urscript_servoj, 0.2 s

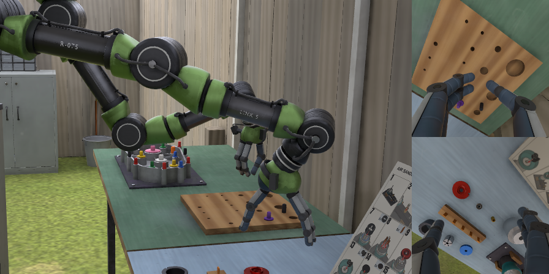R joints 3 73 3 11 -114 18, 707 -237 133, 0 -1 -100, 94 -34 0, 126, tips 0 -75 146, 12 74 147, -12 74 147. L joints 5 26 90 -24 -90 -141, 634 303 120, -7 -7 -100, 64 76 -10, 20, tips 0 19 145, 12 -18 147, -12 -18 147. Torso joints 655. Base. Camera 668 -1392 567, -10 97 -20, 99 11 3
servoj([0.0560, 1.2673, 0.0518, 0.1968, -1.9866, 0.3089]) # right
rq_move(0) # right
set_thumb([0.000, -0.075, 0.146]) # right
set_index([0.012, 0.074, 0.147]) # right
set_middle([-0.012, 0.074, 0.147]) # right
servoj([0.0811, 0.4516, 1.5692, -0.4219, -1.5737, -2.4527]) # left
rq_move(215) # left
set_thumb([0.000, 0.019, 0.145]) # left
set_index([0.012, -0.018, 0.147]) # left
set_middle([-0.012, -0.018, 0.147]) # left
set_torso([0.655])
set_base([0.000, 0.000, 0.0000])

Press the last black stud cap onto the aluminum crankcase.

servoj([0.0562, 1.2689, 0.0486, 0.1970, -1.9854, 0.3085]) # right
servoj([0.0137, 0.5644, 1.3686, -0.4033, -1.4639, -2.4548]) # left
set_base([0.000, 0.000, 0.0003])
